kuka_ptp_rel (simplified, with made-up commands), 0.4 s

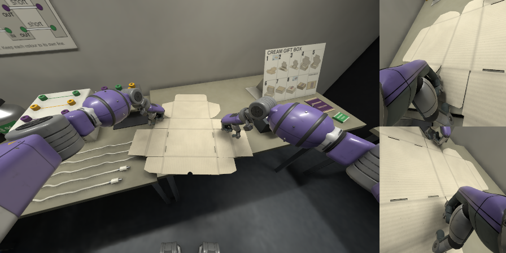R joints 76 47 -65 89 69 -56 -10, 532 -188 19, -10 -10 -99, 69 71 -14, 3, tips 16 15 107, 20 33 78, 5 34 78, -9 31 73. L joints 88 28 -76 50 86 -50 -32, 632 174 -7, -9 10 -99, -69 71 14, 2, tips 17 -16 107, 19 -33 78, 6 -34 78, -9 -31 73. Torso joints 441. Base. Head 0 50. Camera 159 0 521, 64 0 -76, 0 -100 0

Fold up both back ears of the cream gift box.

R: PTP_REL {A1 6.31, A2 -13.57, A3 1.35, A4 -27.02, A5 6.33, A6 -0.72, A7 -16.36}
L: PTP_REL {A1 0.08, A2 0.10, A3 -0.03, A4 0.23, A5 -0.08, A6 -0.03, A7 0.18}
L: GRIP(2.6)
